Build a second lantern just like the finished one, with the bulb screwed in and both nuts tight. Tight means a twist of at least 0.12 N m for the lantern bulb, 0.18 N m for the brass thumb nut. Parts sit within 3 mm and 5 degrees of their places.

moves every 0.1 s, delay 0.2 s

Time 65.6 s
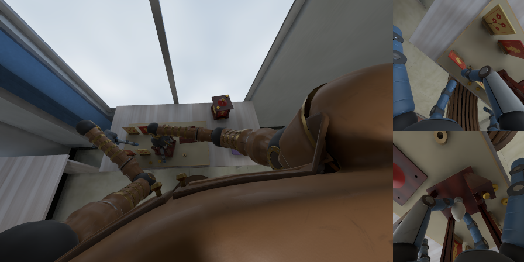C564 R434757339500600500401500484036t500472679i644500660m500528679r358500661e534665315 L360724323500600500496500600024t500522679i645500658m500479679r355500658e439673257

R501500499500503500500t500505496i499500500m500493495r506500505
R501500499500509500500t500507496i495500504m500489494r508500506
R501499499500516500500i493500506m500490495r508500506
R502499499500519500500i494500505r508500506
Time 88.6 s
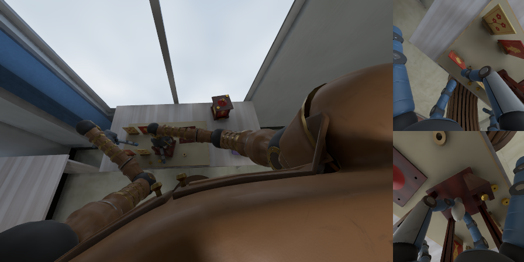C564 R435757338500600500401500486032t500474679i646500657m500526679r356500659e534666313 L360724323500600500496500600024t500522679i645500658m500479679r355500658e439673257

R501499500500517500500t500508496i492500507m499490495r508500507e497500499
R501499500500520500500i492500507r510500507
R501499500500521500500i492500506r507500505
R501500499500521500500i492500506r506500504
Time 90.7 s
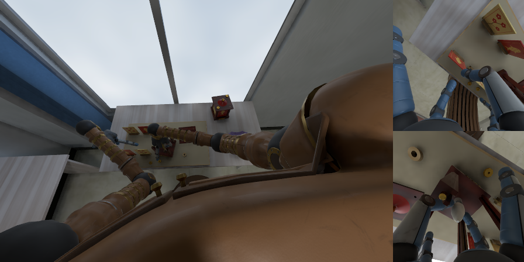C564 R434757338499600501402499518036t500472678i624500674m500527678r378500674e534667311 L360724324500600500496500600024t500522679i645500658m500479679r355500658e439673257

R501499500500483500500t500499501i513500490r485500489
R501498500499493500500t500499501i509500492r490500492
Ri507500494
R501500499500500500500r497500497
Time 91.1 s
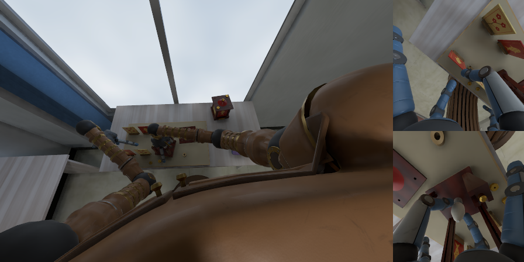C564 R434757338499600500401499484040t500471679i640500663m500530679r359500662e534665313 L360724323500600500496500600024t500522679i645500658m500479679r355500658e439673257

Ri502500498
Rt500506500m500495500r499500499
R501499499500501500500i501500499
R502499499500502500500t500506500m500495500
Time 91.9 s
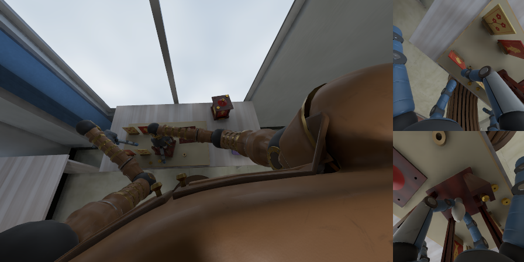C564 R435757338500600500401500487032t500475679i646500657m500526679r354500658e534666313 L360724323500600500496500600024t500522679i645500658m500479679r355500658e439673257

R500499499500520500500i492500506r508500506
R501499499500522500500i492500506r508500506
R501499499500522501500i492500505m499491496r508500505
R501500499501521501500i492500505r508500505
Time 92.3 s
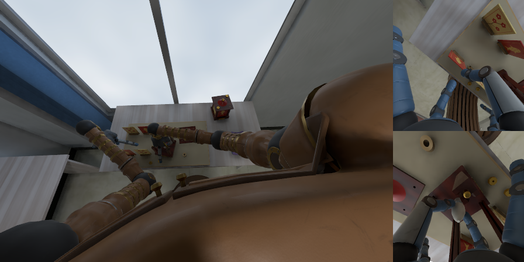C564 R435758338500600500401500514029t500475679i637500664m501524678r363500664e533667309 L360724323500600500496500600024t500522679i645500658m500479679r355500658e439673257

R501500499501521500500i492500505r508500505
R501500499500516500500i493500504r508500505
R501500499500507500500i493500504r508500504
Ri493500504r508500504
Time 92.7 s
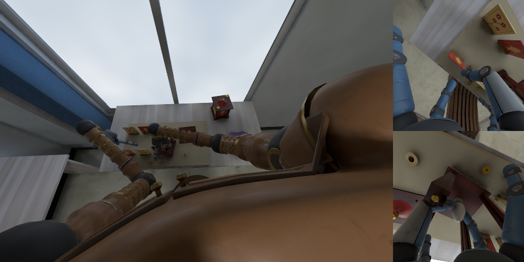C564 R435758338499600500409499542029t500476678i629500669m500524678r371500670e533668307 L360724323500600500496500600024t500522679i645500658m500479679r355500658e439673257

Ri494500503r507500504
Ri494500503r505500503
Rt500504498i499500501m500495498r501500500
R501499499t500499500i503500498m500499500r497500498
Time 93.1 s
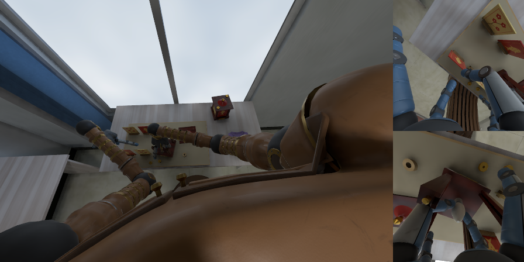C564 R435758338500600500412500548029t500476678i621500674m500524678r381500675e533668306 L360724324500600500496500600024t500522679i645500658m500479679r355500658e439673257

R501499499500499500500i504500498m500501500e499497506
R501499500500498500500t500498500m500502500
R501498500500492500500t500498500m500502500
R501498500500482500500t500498500m500503500
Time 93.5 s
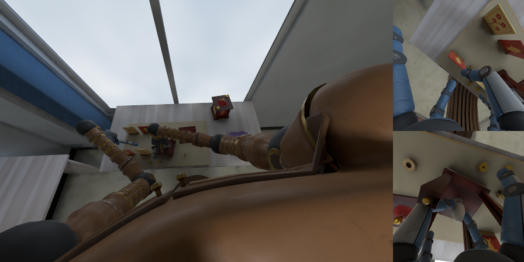C564 R435758338500600500412500547032t500474679i622500674m500526678r380500674e533668307 L360724324500600500496500600024t500522679i645500658m500479679r355500658e439673257

R501498500500474500500t500498500m500502500
R501499499500469500500t500498500i511500494m500502500r488500494
R501500500500469500500i513500492r486500492
R502500500500474500500t500499500i515500491m500501500r485500490
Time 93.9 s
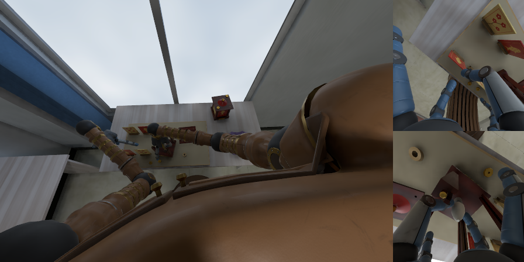C564 R434757338500600500402500518037t500472679i623500673m500528678r379500674e533667310 L360724324500600500496500600024t500522679i645500658m500479679r355500658e439673257

R502499499500483500500t500499500i513500491m500501500r486500490e501495511
R501498500500493500500i510500492
R501499500i506500495r493500494
Ri503500497r496500497
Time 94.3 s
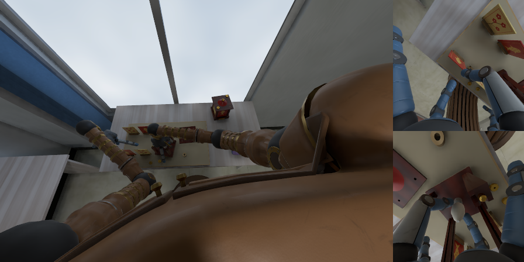C564 R435757338500600500401500485039t500470679i639500663m500529678r363500664e534665313 L360724323500600500496500600024t500522679i645500658m500479679r355500658e439673257

Ri505500496
Rt500505500i503500497m500496500r498500498
hold
R502499500500501501500t500505500
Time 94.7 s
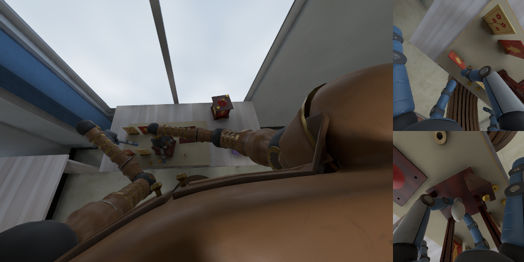C564 R435757338500600500401500484040t500470679i644500660m500530678r354500658e534665314 L360724323500600500496500600024t500522679i645500658m500479679r355500658e439673257

R502499500500502501500t500501500m500496500
R501499499500506500500t500502499m500498499r496500496
R501500499500512500500t500505497i496500504m500494497r497500498
R502500499500517500500t500508496i492500506m500490495r502500501
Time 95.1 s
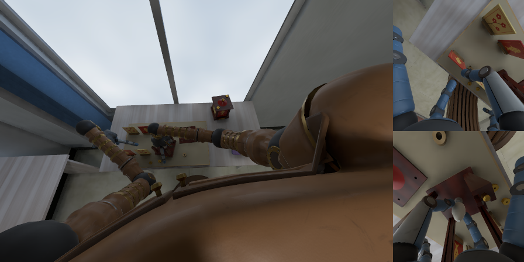C564 R435757339499600500401499486032t500474679i646500658m500526679r359500662e535665313 L360724323500600500496500600024t500522679i645500658m500479679r355500658e439673257

R502500499500520500500r506500504
R501500499500522500500t500507497i492500506m500490495r508500506
R501499498500522500500i492500506m499490495r508500506
R501499499500521500500i492500505r508500505
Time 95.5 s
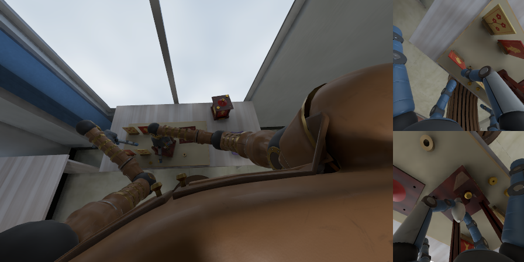C564 R435758338499600500401499514030t500476678i638500664m500525678r363500665e534667310 L360724323500600500496500600024t500522679i645500658m500479679r355500658e439673257

R501499500500521500500i492500505r508500505
R501499499500516500500i492500505r508500505
R501499499501507500500i492500505r508500505
Ri491500505r507500504
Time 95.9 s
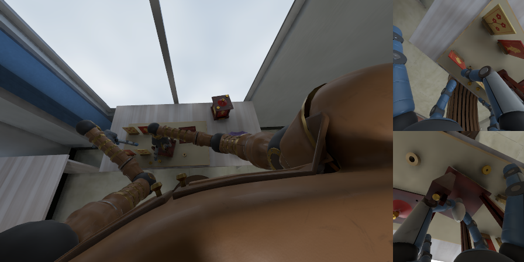C564 R435758338500600499411500545029t500476678i629500670m500525678r372500671e533668307 L360724323500600500496500600024t500522679i645500658m500479679r355500658e439673257

Ri491500504
hold
Rt500503499i499500501m500495498r500500499
Rt500499500i505500498m500499500r498500499
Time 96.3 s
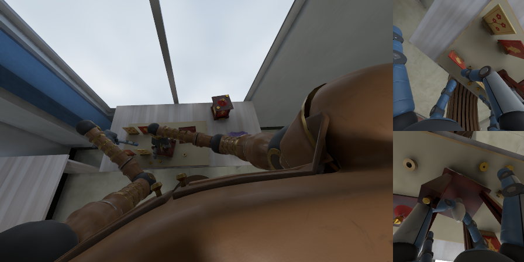C564 R435758338500600500412500548029t500476678i619500675m500525678r380500675e533668306 L360724323500600500496500600024t500522679i645500658m500479679r355500658e439673257

R501499500500499500500m500501500r498500499
R501500499500498500500t500499500m500502500
R501500499500492500500t500498500m500502500
R501499499500482500500m500503500
R502498500500474500500m500502500e502495512
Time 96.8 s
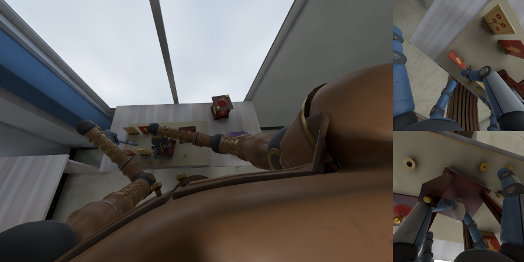C564 R435758338500600500411500545033t500474679i622500674m499527678r378500674e533668307 L360724324500600500496500600024t500522679i645500658m500479679r355500658e439673257

R502499499500469500500t500498500i510500494r490500494
R501499499500469500500t500498500i516500490m500501500r484500490
R501499500500474500500t500498500i518500488m500501500r484500489
R501499499499483500500i514500490r486500489
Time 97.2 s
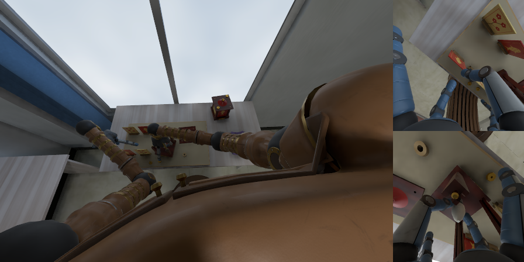C564 R435757338500600500401500511037t500472679i624500673m500529678r377500674e534667310 L360724324500600500496500600024t500522679i645500658m500479679r355500658e439673257

R501499500500493500500i509500493m500501501r490500492
Ri505500496
R501499499r496500497
Ri501500499
